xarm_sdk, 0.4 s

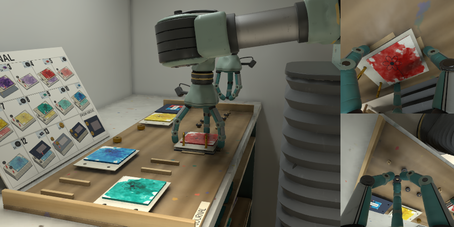R 415 -359 80, 0 0 -100, -1 100 0, 14, tips 0 -15 146, 13 7 145, -14 8 146. L 428 -11 28, 0 0 -100, 0 -100 0, 125, tips 0 69 147, 62 -35 147, -62 -36 147. Base. Camera 201 937 325, 31 -92 -23, -95 -32 0
right.set_servo_cartesian([415.2, -358.7, 80.4, 180.0, 0.1, -179.5])
right.set_gripper_position(86)
right.move_thumb(0.0, -15.1, 146.0)
right.move_index(12.9, 7.0, 145.4)
right.move_middle(-13.7, 8.0, 145.9)
left.set_servo_cartesian([427.8, -10.9, 28.4, -179.9, -0.1, -0.3])
left.set_gripper_position(745)
left.move_thumb(0.0, 68.5, 147.2)
left.move_index(61.8, -35.2, 146.9)
left.move_middle(-61.7, -35.6, 146.9)
base.move(0.0, 0.0, 0.0)

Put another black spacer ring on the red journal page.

right.set_servo_cartesian([428.3, -246.7, 86.2, 179.9, 0.0, -179.6])
right.set_gripper_position(2)
right.move_thumb(0.0, -11.5, 144.3)
right.move_index(8.4, 5.8, 143.5)
right.move_middle(-7.7, 5.0, 142.8)
left.set_servo_cartesian([429.0, -4.6, 71.2, -179.9, 0.0, -0.3])
left.set_gripper_position(778)
left.move_thumb(0.0, 72.6, 147.2)
left.move_index(63.1, -36.3, 146.9)
left.move_middle(-63.4, -36.8, 146.9)
base.move(0.2, 0.0, 0.0)
